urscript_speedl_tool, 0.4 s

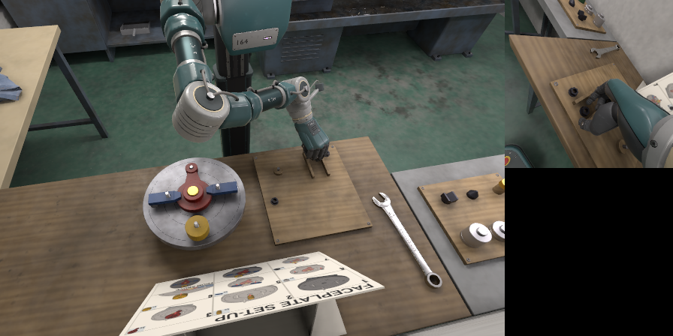R 208 720 570, 0 100 0, 67 0 -74, 19, tips 15 23 125, 16 70 125, 6 44 74, -10 40 66, -21 40 60. Base. Camera 734, 2 82 58, 100 -2 0

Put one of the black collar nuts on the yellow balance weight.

speedl(in_tool([0.000, 0.001, 0.000, 0.00, 0.00, 0.00]), a=5)
rq_move(255)
set_thumb([0.002, 0.025, -0.003])
set_index([0.003, -0.024, -0.004])
set_middle([0.001, 0.000, -0.011])
set_ring([0.001, 0.000, -0.014])
set_little([0.001, 0.002, -0.011])
set_base([0.000, 0.000, 0.000])
